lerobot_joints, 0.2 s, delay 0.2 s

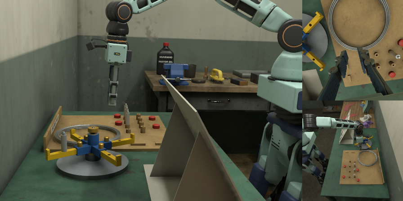R joints 32 57 53 80 -49 62 23, 632 -16 1004, 7 1 -100, 8 -100 0, 28. Torso joints 454. Base. Camera 640 1147 1249, -12 -97 -21, -99 11 4
{"j1.pos": 32.4, "j2.pos": 57.3, "j3.pos": 52.8, "j4.pos": 80.4, "j5.pos": -49.0, "j6.pos": 62.1, "j7.pos": 23.0, "grip.pos": 20, "t1.pos": 454.5, "forward.pos": 0.0, "left.pos": 0.0, "turn_left.pos": 0.0}

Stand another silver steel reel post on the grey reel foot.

{"j1.pos": 39.5, "j2.pos": 55.7, "j3.pos": 52.1, "j4.pos": 84.4, "j5.pos": -47.5, "j6.pos": 61.3, "j7.pos": 20.4, "grip.pos": 20, "t1.pos": 453.7, "forward.pos": -0.1, "left.pos": -0.1, "turn_left.pos": 0.0}
